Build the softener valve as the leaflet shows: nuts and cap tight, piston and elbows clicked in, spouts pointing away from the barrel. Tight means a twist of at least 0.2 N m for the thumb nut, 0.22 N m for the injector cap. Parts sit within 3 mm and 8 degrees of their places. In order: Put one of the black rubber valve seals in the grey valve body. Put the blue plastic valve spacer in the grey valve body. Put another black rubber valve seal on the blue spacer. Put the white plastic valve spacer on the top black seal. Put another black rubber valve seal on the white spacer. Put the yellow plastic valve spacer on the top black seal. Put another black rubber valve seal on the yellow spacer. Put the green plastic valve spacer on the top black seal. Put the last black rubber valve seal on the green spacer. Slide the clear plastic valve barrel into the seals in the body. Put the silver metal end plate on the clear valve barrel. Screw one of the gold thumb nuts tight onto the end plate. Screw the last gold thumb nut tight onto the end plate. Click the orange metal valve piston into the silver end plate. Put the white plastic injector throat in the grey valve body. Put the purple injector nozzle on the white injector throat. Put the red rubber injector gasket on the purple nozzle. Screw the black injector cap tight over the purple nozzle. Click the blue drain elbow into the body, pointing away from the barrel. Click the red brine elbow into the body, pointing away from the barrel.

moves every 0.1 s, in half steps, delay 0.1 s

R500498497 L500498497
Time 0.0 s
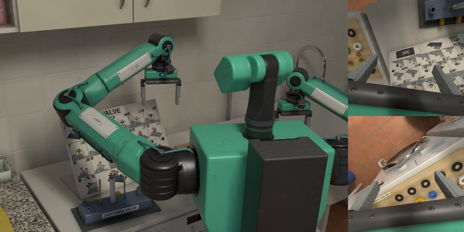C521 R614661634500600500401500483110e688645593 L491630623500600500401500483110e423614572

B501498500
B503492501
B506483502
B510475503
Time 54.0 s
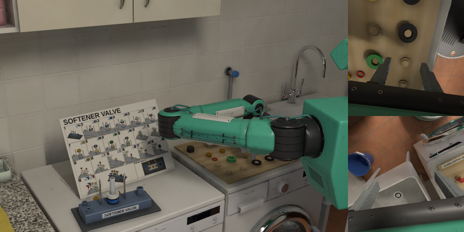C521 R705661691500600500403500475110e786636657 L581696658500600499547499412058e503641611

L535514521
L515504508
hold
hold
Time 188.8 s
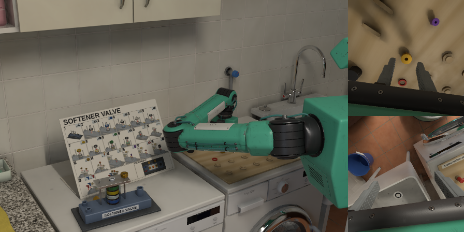C521 R705661691500600500403500475110e786636657 L558700691500600500585500447042e507655613

L497500497
hold
hold
L500500497
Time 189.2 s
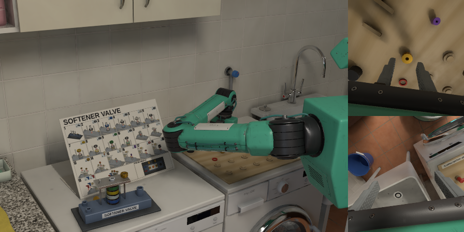C521 R705661691500600500403500475110e786636657 L558700691500600500585500447042e507655612

L501508496
L504518496
L503530497
L501538499499500499500
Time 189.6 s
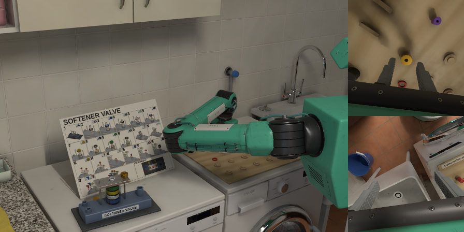C521 R705661691500600500403500475110e786636657 L558703691500600500585500447042e507656612

L500532497
L500520497
hold
hold
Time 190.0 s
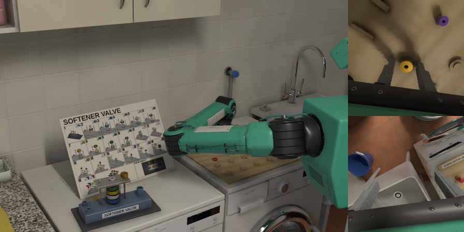C521 R705661691500600500403500475110e786636657 L558709691500600499585499447042e508659612

L501498499501500501470
hold
hold
hold
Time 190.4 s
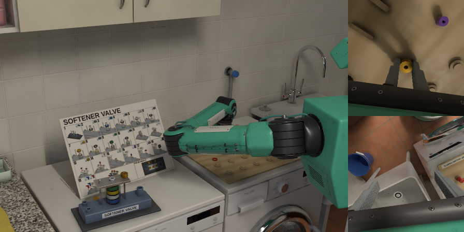C521 R705661691500600500403500475110e786636657 L558709691500600500585500447023e508659612

L500496497
L497486494501498499500
L492470490501492499500
L479450475500482500500
L461436459497472500500
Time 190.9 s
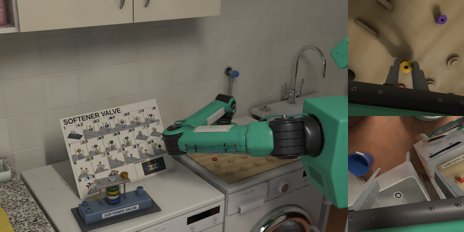C521 R705661691500600500403500475110e786636657 L557705689500600501587500450023e507658611

L449434443499468499500
L440440435500466500500
L434448429500464500500
L433454428499464499500
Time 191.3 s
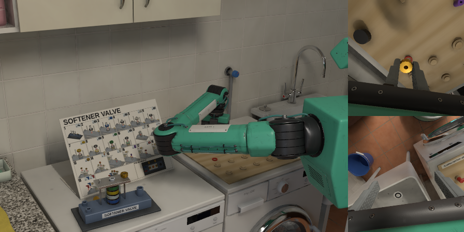C521 R705661691500600500403500475110e786636657 L545691677500600501596500473023e499652599

L433460425499464499500
L431462424499464501500
L431466424499464501500
L432468427499464499500
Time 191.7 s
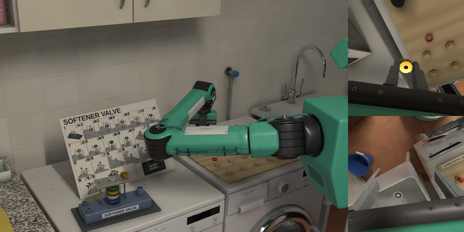C521 R705661691500600500403500475110e786636657 L530683661500600500600500501023e492646580

L430472425499464499500
L430474423500464500500
L430474423500464500500
L430474425500466500500
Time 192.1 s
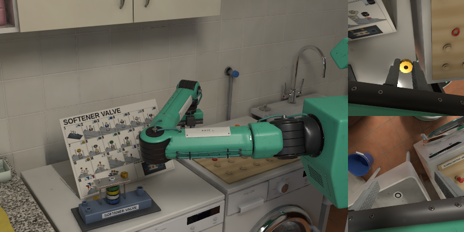C521 R705661691500600500403500475110e786636657 L514677645500600501596499528023e489639558

L430478425499466501500
L430480423499464501500
L430482423500464500500
L430482423500464500500
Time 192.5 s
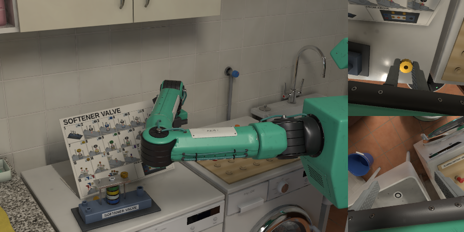C521 R705661691500600500403500475110e786636657 L499673629500600500585500553023e491631538

L428484421500464500500
L428486421500464500500e527476435
L429486424500464500500
L429488424500464500500
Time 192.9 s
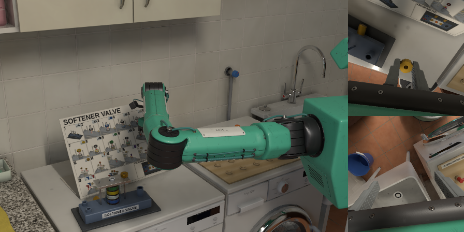C521 R705661691500600500403500475110e786636657 L482670612500600500568499574023e497623521

L428490421499464501500
L428492421499464501500
L430494423500464500500e521486468
L429496424500464500500e520492469
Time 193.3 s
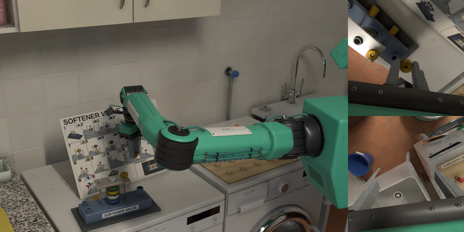C521 R705661691500600500403500475110e786636657 L466668595500600500545500589023e503618510

L427498423499464501500e516494477
L428502421499466501500
L434506427500468500500
L439508433500468500500
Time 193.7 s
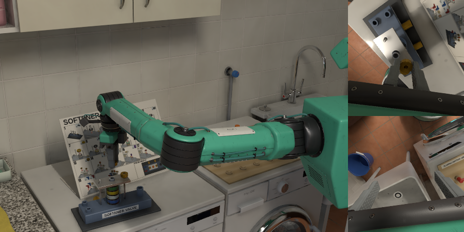C521 R705661691500600500403500475110e786636657 L450669578501600500520500598023e507616504

L454508450499476501500
L474506469499486501500
L491502486
hold
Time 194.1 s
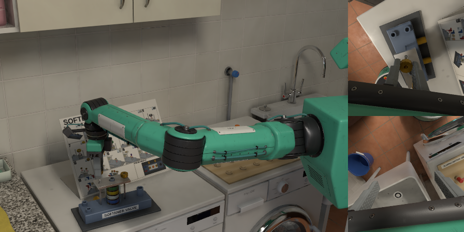C521 R705661691500600500403500475110e786636657 L442671569501600500505500600023e508615503

hold
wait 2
L504496498
L506496500
hold
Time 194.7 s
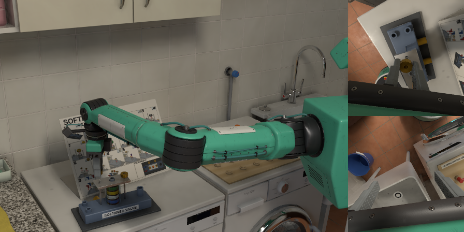C521 R705661691500600500403500475110e786636657 L441671569500600500504500600023e508615503

hold
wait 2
L504502498
L504506498
L503508497
